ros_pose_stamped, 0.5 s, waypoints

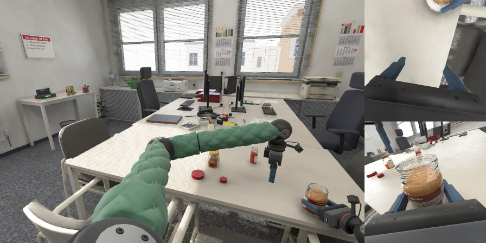R 871 426 43, 22 96 -18, 97 -23 -1, 76. L 762 558 131, 0 0 -100, -79 -62 0, 96. Camera 103 92 611, 40 86 -32, 91 -42 -1
right_pose: {position: {x: 0.8709, y: 0.4258, z: 0.0427}, orientation: {x: -0.602, y: -0.476, z: -0.501, w: 0.400}}
right_gripper: {position: 0.0763}
left_pose: {position: {x: 0.7616, y: 0.5580, z: 0.1305}, orientation: {x: -0.899, y: 0.437, z: 0.001, w: 0.001}}
left_gripper: {position: 0.0956}

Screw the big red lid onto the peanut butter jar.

right_pose: {position: {x: 0.8706, y: 0.4263, z: 0.0425}, orientation: {x: -0.602, y: -0.476, z: -0.501, w: 0.401}}
right_gripper: {position: 0.0661}
left_pose: {position: {x: 0.6826, y: 0.6507, z: 0.1087}, orientation: {x: -0.899, y: 0.438, z: 0.002, w: 0.000}}
